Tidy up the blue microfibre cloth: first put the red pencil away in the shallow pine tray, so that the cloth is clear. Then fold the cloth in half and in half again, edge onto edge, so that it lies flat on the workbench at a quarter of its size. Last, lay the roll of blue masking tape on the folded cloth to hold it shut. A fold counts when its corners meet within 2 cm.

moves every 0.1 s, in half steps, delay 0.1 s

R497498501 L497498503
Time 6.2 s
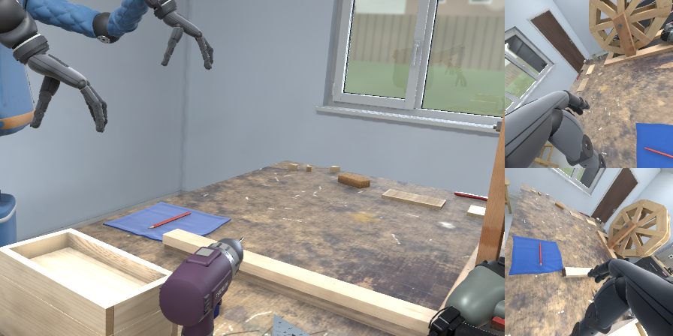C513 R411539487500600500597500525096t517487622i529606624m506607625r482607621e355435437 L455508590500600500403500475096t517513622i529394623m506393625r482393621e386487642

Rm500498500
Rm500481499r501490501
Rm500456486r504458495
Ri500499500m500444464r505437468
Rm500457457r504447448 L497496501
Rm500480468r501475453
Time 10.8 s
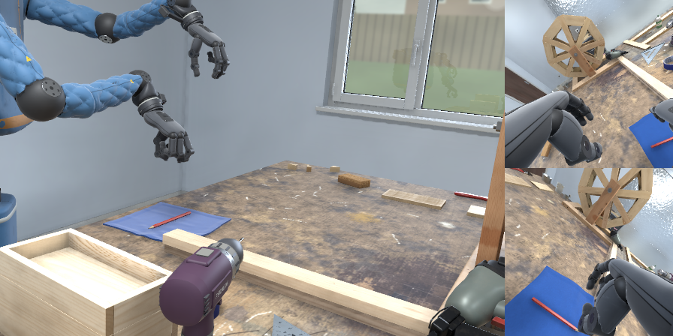C513 R452571559500600499586499449013t517526607i526566609m506544575r487540567e390529504 L468514597500600500407500538041t517482623i526424624m506424624r487460567e384487649

R497496501
hold
R497498501
R497506501e488522512 L498508499e501514492
R497522501e476546520 L498522499e501538487
R496538500e471560524 L496538500e502556486
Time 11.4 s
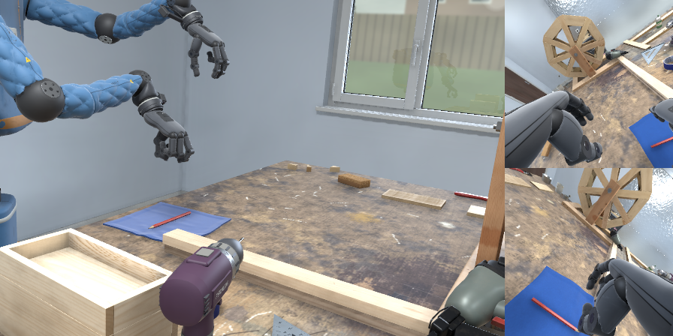C513 R452572559500600499586499449013t517526607i526566609m506544575r487540567e389531505 L468514597500600500407500538041t517482623i526424624m506424624r487460567e384488649

R498546499e471564524 L497546501e501560487
R498548499e474562523 L497548501e500560489
R497542501e482556520 L497540501e502552490
R497538501e485552519 L496538498e503550493
R498536499500500500500e487550518 L496536498e503548493
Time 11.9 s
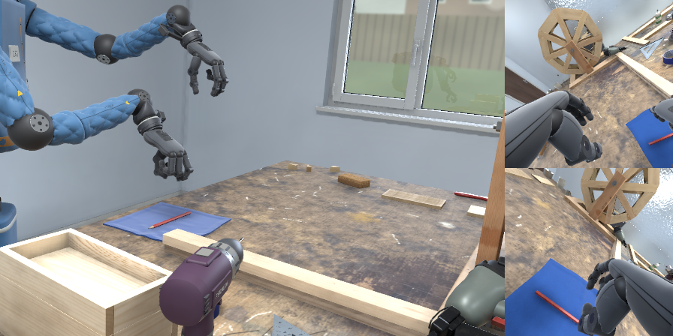C513 R452585559500600499586500449013t517526607i526566609m506544575r487540567e382548510 L468527597500600500407500538041t517482623i526424624m506424624r487460567e384504646

R498536499e487550518 L497534501e503546493
R497536501e485550519 L497536501e503548493
R497536501e482552525 L497536501e504550491
R497530501e481552527 L496530500e506548492
R497514501e482540529 L496516500e507534490
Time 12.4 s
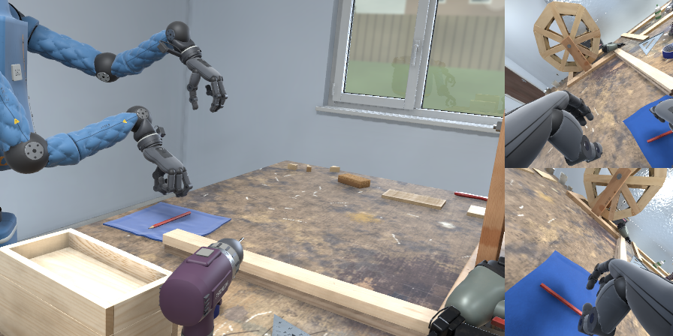C513 R452596559500600499586500449013t517526607i526566609m506544575r487540567e377563516 L468538597500600500407500537041t517482623i526424624m506424624r487460567e385518645

Re485518524 L496500498e504514491
L496494498
hold
hold
hold
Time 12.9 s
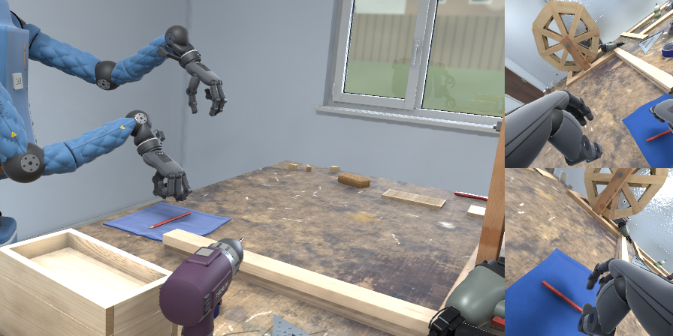C513 R451598559500600500586500449013t517526607i526566609m506544575r487540567e373568520 L468540597500600500407500538041t517482623i526424624m506424624r487460567e386523644

R501514503
R504530506501500498500
R504538506e507498494
R504536506e516496485
R501530503e515496487
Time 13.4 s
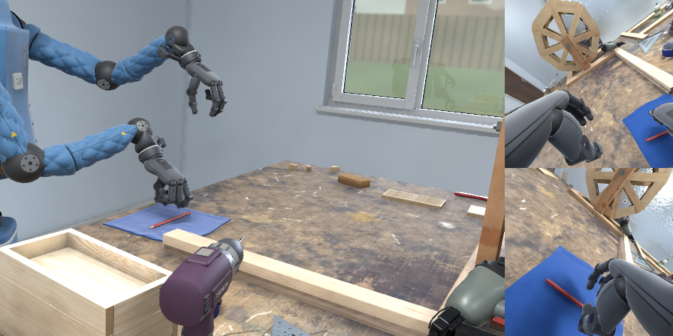C513 R452604560500600500586500449013t517526607i526566609m506544575r487540567e374568520 L468540597500600500407500538041t517482623i526424624m506424624r487460567e386523644

R498524499e509496491
R498514499e505498494
hold
R497498501
hold
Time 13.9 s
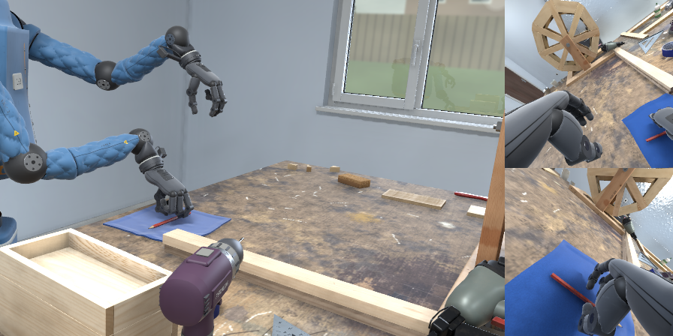C513 R453610561500600500586499449013t517526607i526566609m506544575r487540567e376568517 L468540597500600500407500538041t517482623i526424624m506424624r487460567e386523644

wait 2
R498500499
R498504499
R497508501
R497508501
R498508499
R498510499
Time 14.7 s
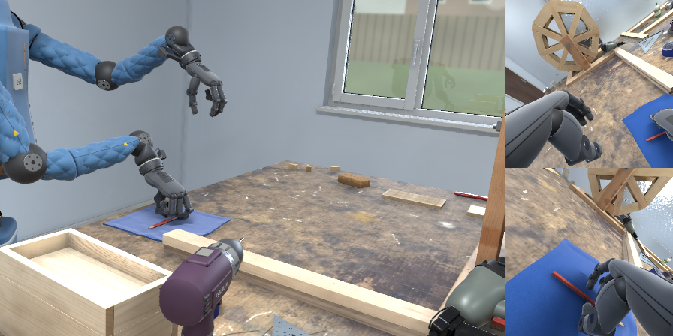C513 R453612561500600500586500449013t517526607i526566609m506544575r487540567e375568517 L468540597500600500407500538041t517482623i526424624m506424624r487460567e386523644

R498510499
R497508501e508496497
R497510501e512494492
R498496499i500501500e499500506
Rt500500501
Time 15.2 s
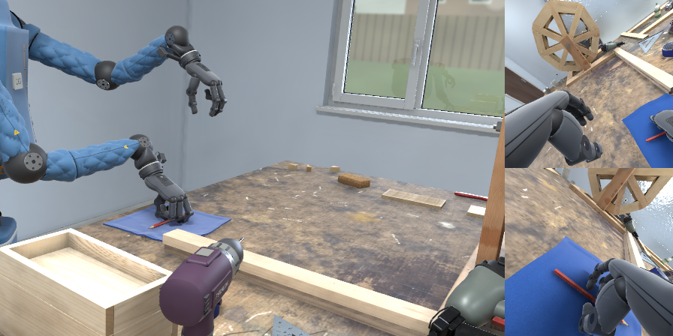C513 R453614561501600500586499449013t517526607i526566608m506544575r487540567e376567516 L468540597500600500407500538041t517482623i526424624m506424624r487460567e386523644

hold
hold
Ri500501501
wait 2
R498496499
R498494499e511496494
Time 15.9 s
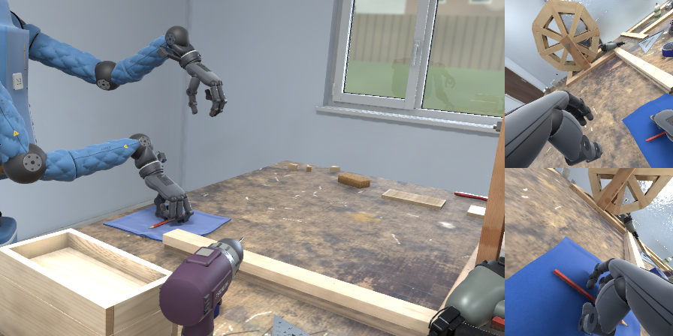C513 R453613561500600500586500449013t517526608i526567609m506544575r487540567e375568517 L468540597500600500407500538041t517482623i526424624m506424624r487460567e386523644

hold
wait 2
Rt500502500i500498500
Rt500505500i499495500
hold
Ri499494500
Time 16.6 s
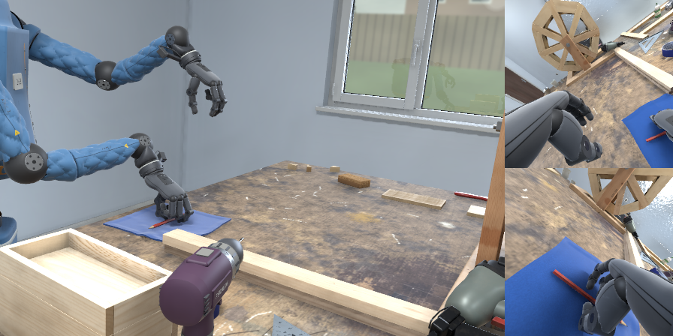C513 R453613561500600500586500449010t517528608i526565609m506544575r487540567e376568516 L468540597500600500407500538041t517482623i526424624m506424624r487460567e386523644

Ri499494500
Rt500501500i499494500
Rt500502500i499494500
Rt500503500i499494500
Rt500504499i499494499
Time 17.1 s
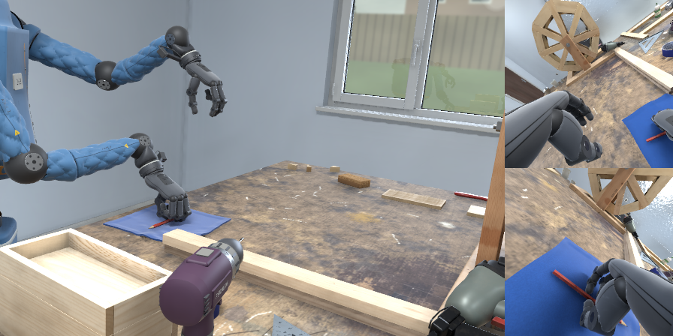C513 R453613561500600500586500449002t517532608i525556610m506544575r487540567e376568516 L468540597500600500407500538041t517482623i526424624m506424624r487460567e386523644

Rt500504500i499494499
Rt501502499i500497498
Rt501504498i500495497m500500498r500500498
Rt501505498m500500497r500500497
hold
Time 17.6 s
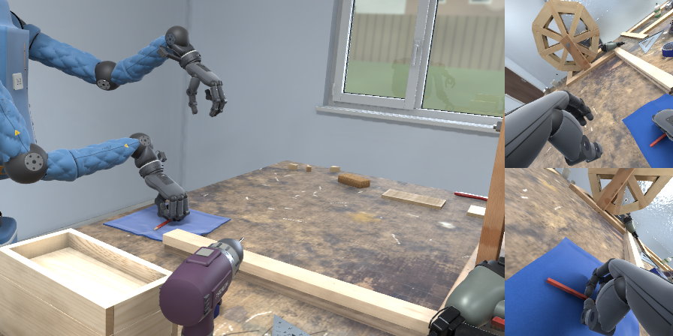C513 R453613561500600500586500449000t517534608i524551609m506544575r487540567e376568516 L468540597500600500407500538041t517482623i526424624m506424624r487460567e386523644

Rt501505498i500495497m500500497r500500497
R497490501t501506498m500500497r500500497
R497480501i499494496m500500497
R498470499i499493496m500500497r500500497
R498462499
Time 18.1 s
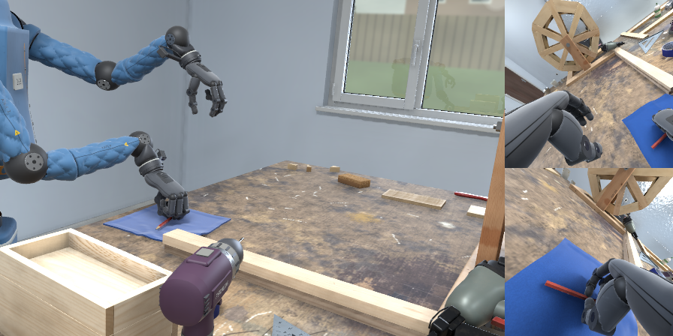C513 R453611561500600500586500449000t517535607i524551609m506544570r487540562e376567516 L468540597500600500407500538041t517482623i526424624m506424624r487460567e386523644

R498458499m500500497r500500497
R498458499
R500470500t502506497m500500497r500501498
hold
hold
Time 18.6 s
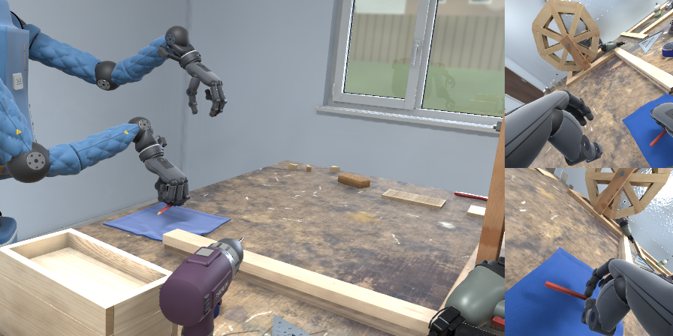C513 R453602561501600500586499449000t517535607i524551610m506544566r487541558e378567516 L468540597500600500407500538041t517482623i526424624m506424624r487460567e386523644

Rm500501498r500501499
R496496498
R495482482500496500500
R494464460500492500500
R492452439500490500500
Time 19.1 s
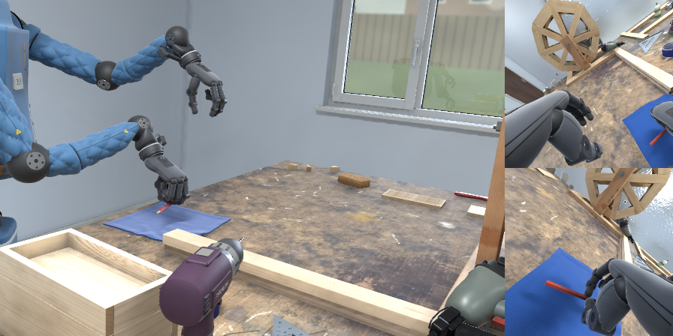C513 R453600559500600500587499450000t517535607i524551610m506545563r487542557e378567515 L468540597500600500407500538041t517482623i526424624m506424624r487460567e386523644

R491446423500490500500e501498430
R490450414500486500500e498494418
R491454408500480500500e492490411
R490460406501478503500e487486408
R490464406499478502500
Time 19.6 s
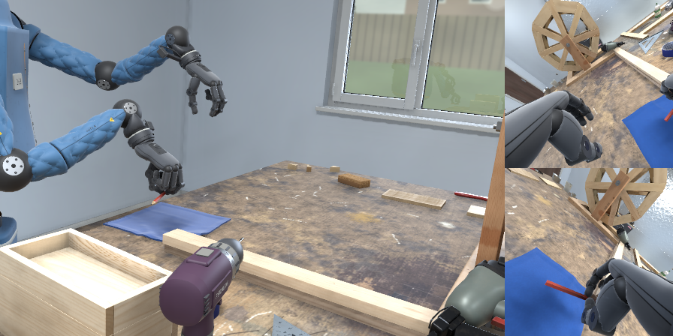C513 R451587538501600500592499462000t517535607i524551610m506545563r487542557e376566494 L468540597500600500407500538041t517482623i526424624m506424624r487460567e386523644

R490464406500480500500
R488464405500482500500
R488466405500482500500
R488466405500480500500
R490464406500482500500
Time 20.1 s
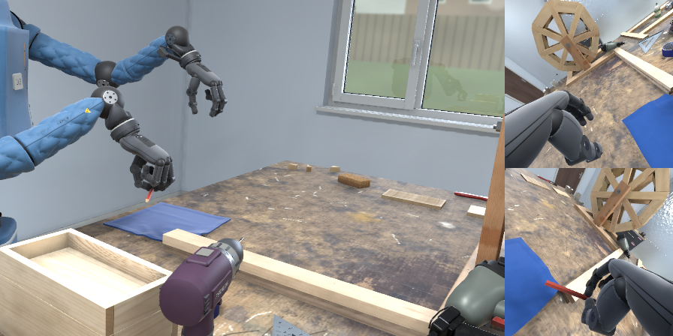C513 R448578511500600500598500481000t517535607i524551610m506545563r487542557e368559469 L468540596500600500407500538041t517482623i526424624m506424624r487460567e386523644

R490464406499482502500
R488466405499482502500
R488466405500480500500
R488468405500478500500
R489472403498478499500
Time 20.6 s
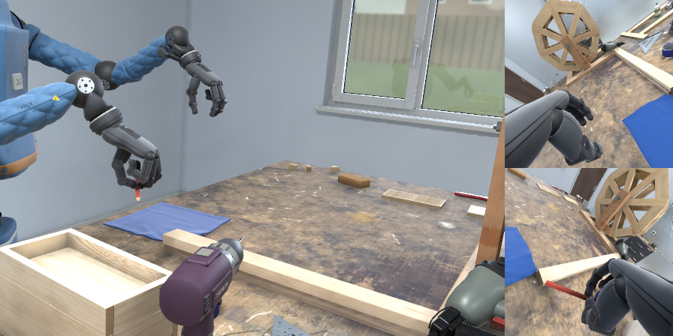C513 R446569484500600500600500499000t517535607i524551610m506545563r487542557e356547450 L468540596500600500407500538041t517482623i526424624m506424624r487460567e386523644

R489478403498480499500
R489482403500482500500
R488488400500482500500
R488494400500482500500
R488498400497482501500
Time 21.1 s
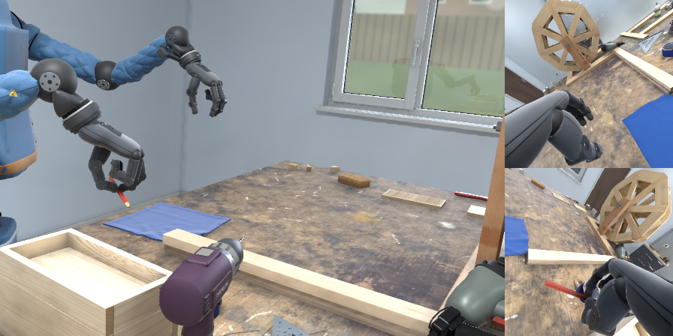C513 R444564457500600501598500519000t517535607i524551610m506545563r487542557e347539443 L468540596500600500407500538041t517482623i526424624m506424624r487460567e386523644

R488500400497480501500
R487500402500480500500
R487500402500480500500
R489500412497482501500
R490498430497486501500
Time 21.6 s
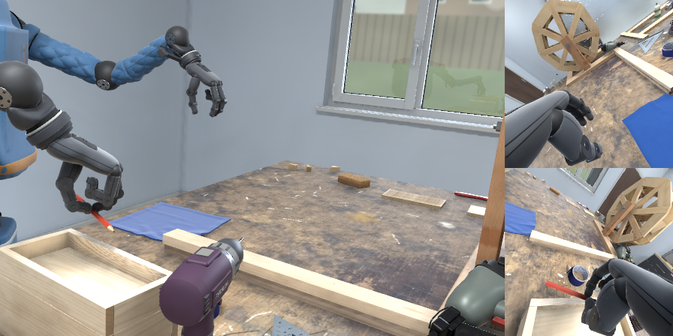C513 R441565428500600501593500537000t517535607i524551610m506545563r487542557e349534439 L468540596500600500407500538041t517482623i526424624m506424624r487460567e386523644

R492496459498492499500
R495496487
hold
hold
hold
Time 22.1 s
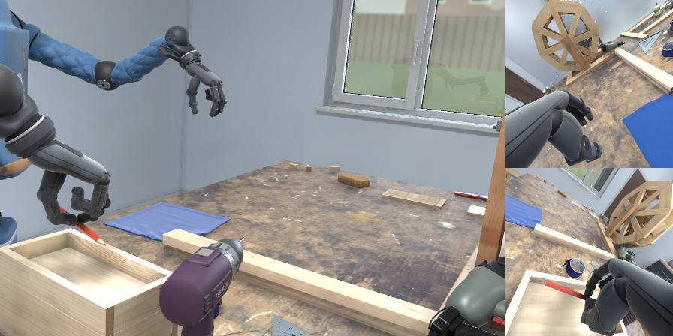C513 R440565418500600501590500543000t517535607i524551610m506545563r487542557e353530438 L468540596500600500407500538041t517482623i526424624m506424624r487460567e386523644

hold
hold
R497496503
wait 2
R498520504500498500500
R502544505
R501552503
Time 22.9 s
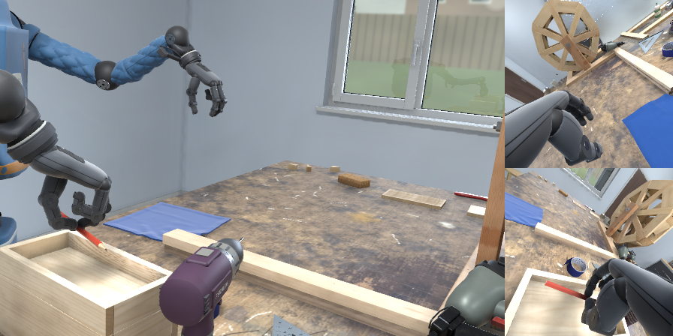C513 R440569419499600500590500544000t517535607i524551610m506545563r487542557e353531438 L468540597500600500407500538041t517482623i526424624m506424624r487460567e386523644

R500548500
R499538502
R497532503
R497524503
R497518501
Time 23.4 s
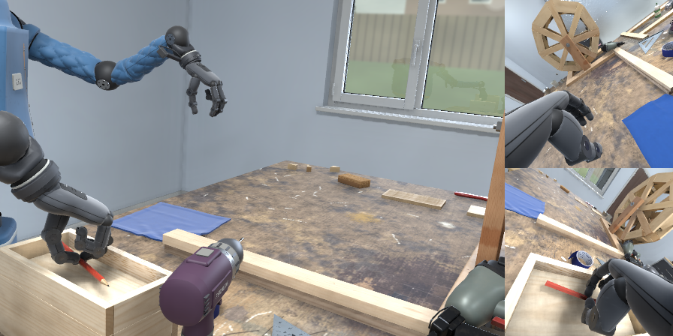C513 R441581419499600500590500544000t517535607i524551610m506545563r487542557e354535441 L468540596500600500407500538041t517482623i526424624m506424624r487460567e386523644

R497508501
hold
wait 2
Rt501503499i500496497
Rt500501500i500499500
Rt500499500i500501500
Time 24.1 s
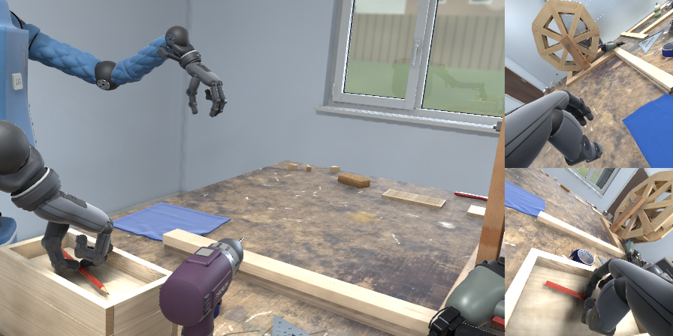C513 R441583419500600500590500544000t517535607i524551610m506545563r487542557e354536441 L468540596500600500407500538041t517482623i526424624m506424624r487460567e386523644

Rt500498500i500502500
Rt500497500i500503500
Rt500497500i500504500m500500501
Rt501495500i501509499m500499505r500499505
Rt501497500m500500506
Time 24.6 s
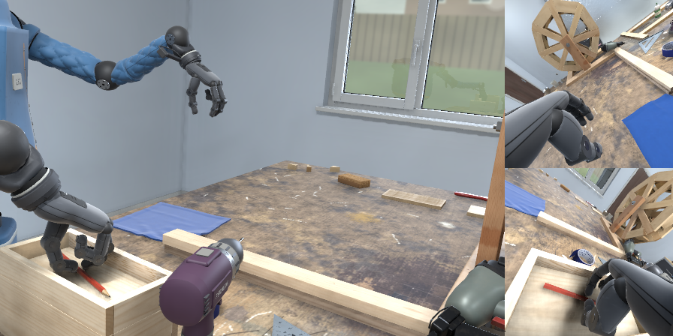C513 R441583419500600500590500544001t516532607i525554610m506545563r487542557e354536441 L468540596500600500407500538041t517482623i526424624m506424624r487460567e386523644

Rt501500500m500500506r500500506
Rm500500506r500499505
R497484503m500500505r500499505
R497462503m500499504
R497442501
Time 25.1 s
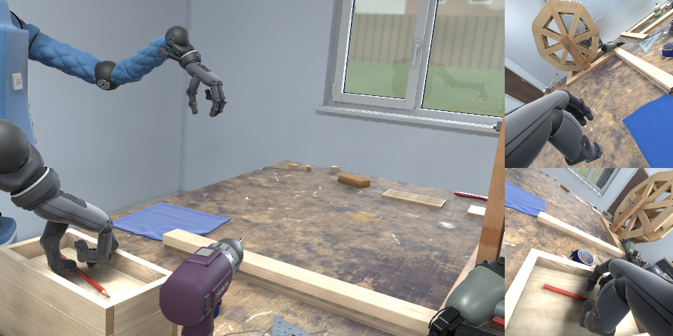C513 R441582419500600500590500544006t518531607i525562609m506544572r487540565e354536441 L468540596500600500407500538041t517482623i526424624m506424624r487460567e386523644

R497432501
R499434502m500500501
R497442501
R497458503
R497480503
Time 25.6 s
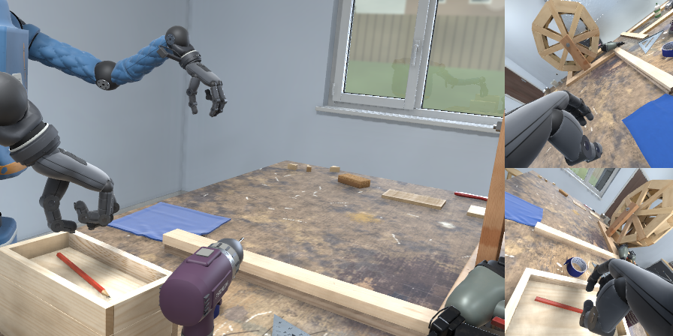C513 R441566418500600500590500544005t518531607i525562609m506544575r487540567e353530438 L468540596500600500407500538041t517482623i526424624m506424624r487460567e386523644

hold
hold
hold
Rt500499501i500501502
Rt499493507i501510510m500501511
Rt499477515i502527516m500510531
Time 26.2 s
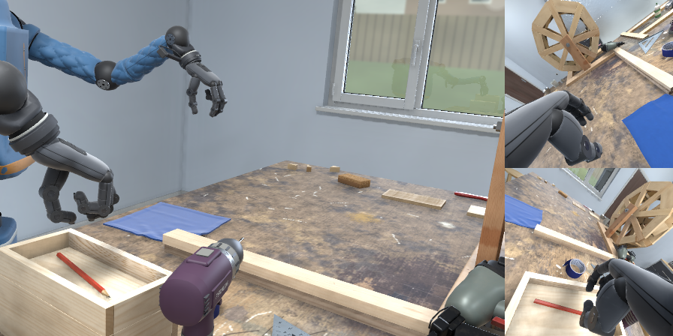C513 R441564419499600500590500544006t517530608i525563610m506544575r487540567e354530438 L468540596500600500407500538041t517482623i526424624m506424624r487460567e386523644

Rt499466514i503537512m500538546
Rt501468508i503532504m500560537
Rt501476500i502516499m500553518
Ri501506499m500528502
Ri500503499m500511499
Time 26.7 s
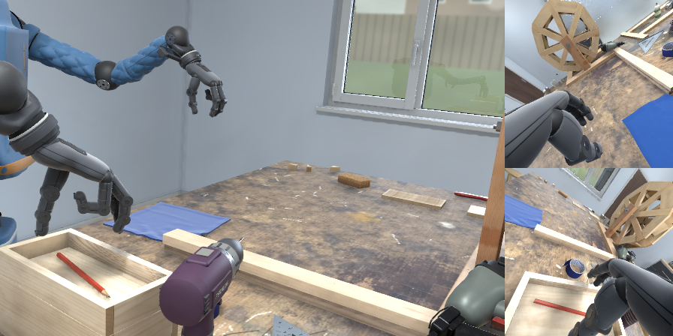C513 R441564419499600500590500544095t517491623i529604624m506601625r487540567e354530438 L468540596500600500407500538041t517482623i526424624m506424624r487460567e386523644

Rm500504500
hold
R494496519t500512502i500496501m500492500e492500499
R488496551t500518502i499491500m500488500
R483496580500502500500t500517501i499490500m500488500
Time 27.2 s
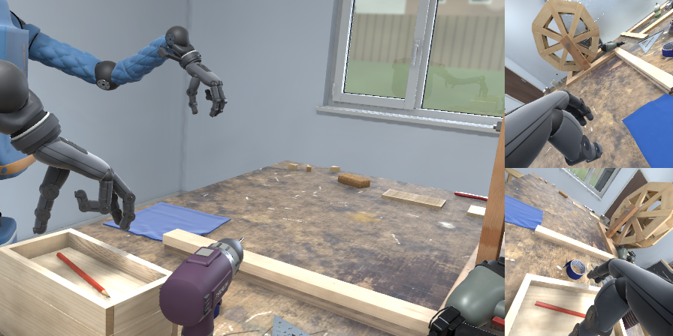C513 R440564422500600500590500544092t517493623i528600625m506603624r487540567e353530438 L468540596500600500407500538041t517482623i526424624m506424624r487460567e386523644

R481496595t500513500i499492499m500488500
R481494601500502500500t500512500i499492499m500488500 L490514502500504500500
R482494604500504500500t500510500i499489500m500488500 L476544500500512500500
R480496603t500509500i499488500m500488500 L464572501500520500500
R480498603503502499500t500502500i500499500m500500501 L458586501500522500500
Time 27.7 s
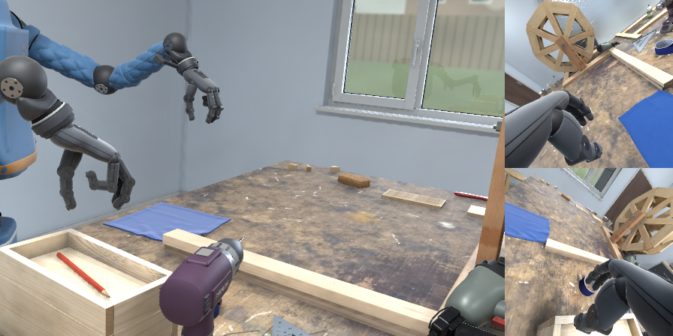C513 R436564448500600499591501541054t517514623i527584625m506584624r487540567e343538442 L465547596500600500410500543041t517482623i526424624m506424624r487460567e384527645

R480502603t500505500i500501500m500499500r500500499 L457590503498524499500
R480506603500502500500t499499500i500497500m500498500r500500501 L456592500498526499500
R481512601t500501500i500495500m500494499r500500501 L456594500500524500500
R482516602502502501500m500495500r500500501 L455592502500524500500
R481520599502504501500t500501500i500499500m500499500 L455592502500524500500
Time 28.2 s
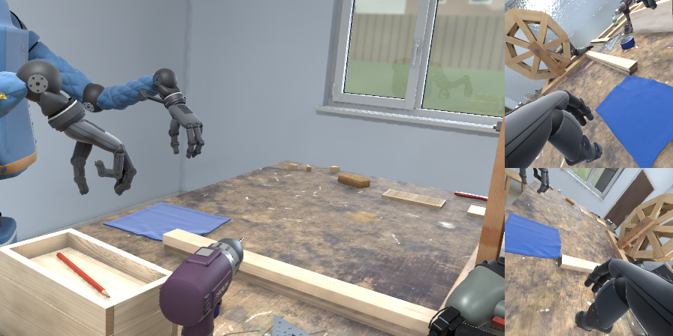C513 R431566476500600499592501540045t517517624i526579625m506578624r487540567e340543445 L454573596500600500422500563041t517482623i526424624m506424624r487460567e373543651

R481526599t500506500i500498500m500499500r500500498 L456592500500524500500
R482530597501502498500t499500500i500499500r500500499 L460586502499524502500
R482530597t500504500i500497500m500497500r500500499 L464574501499520502500
R480530597500502500500t500498500i500498500m500499500r500500501 L473550501500514500500
R480532597500502500500 L488520501
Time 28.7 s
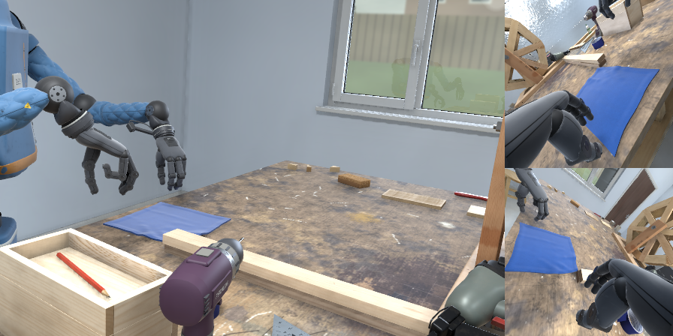C513 R426575504500600500593500537040t517520624i526577625m506575625r487540566e344550451 L443597596500600500437500578041t517482623i526424624m506424624r487460567e364552653

R482532597503502499500m500501500 L497502503
R482532597503502499500
R481534595500502500500 L497496501
R481538595500502500500
R483544591500502500500
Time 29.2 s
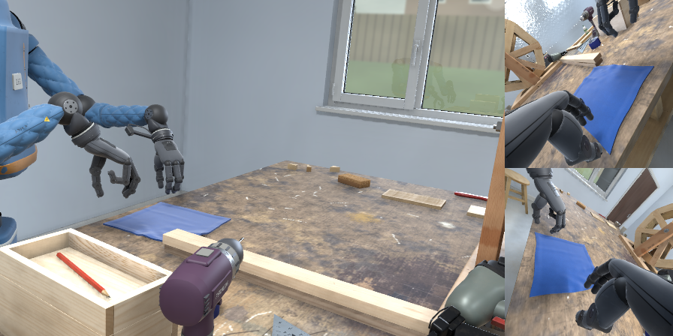C513 R422585530500600500594500535042t517518624i526576625m506576625r487540567e349562466 L443598596500600500439500579041t517482623i526424624m506424624r487460567e363553653

R483548587500502500500
R486546575
R487540558
R491526535
R495508515501502498500
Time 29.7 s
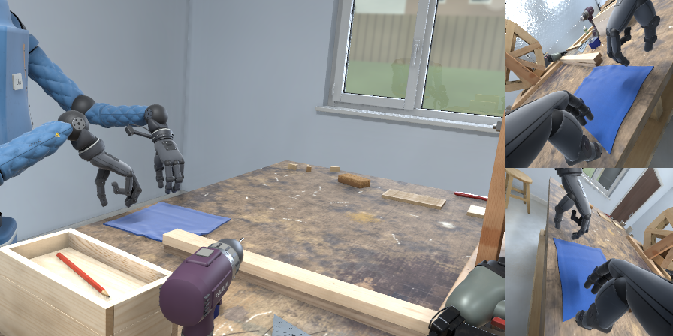C513 R418598550499600500594501534042t517518624i526576625m506576625r487540567e348571484 L443598596500600500438500579041t517482623i526424624m506424624r487460567e363553653

hold
R498498499
hold
R498510499 L497510501
R497530501 L499530502
R497542501 L498542499
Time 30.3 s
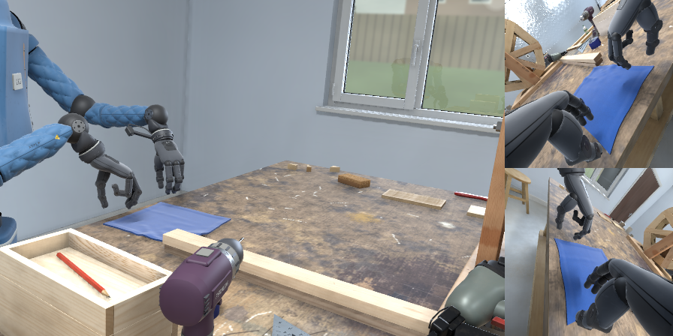C513 R418599551500600500595500533042t517518624i526576625m506576625r487540567e347571485 L443599596500600500438500579041t517482623i526424624m506424624r487460567e362553653

R496544500 L498544499
R497532501500502500500 L498532499
R497512501 L497512501
R497500501 L497500501
hold
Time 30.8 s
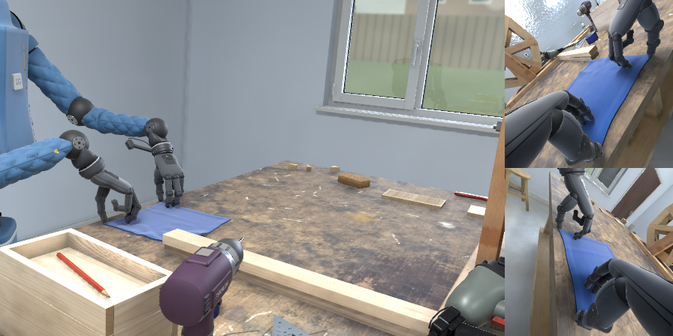C513 R418609551499600500595501532042t517518624i526576625m506576625r487540567e344572485 L443609596500600500439500579041t517482623i526424624m506424624r487460567e362555650

hold
hold
hold
R498498499
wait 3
R500500500 L499500502
R500504500 L497502501
R498506499 L498504499
R498508499t500503500i500497500m500498500 Lt500497500i500502500m500502500
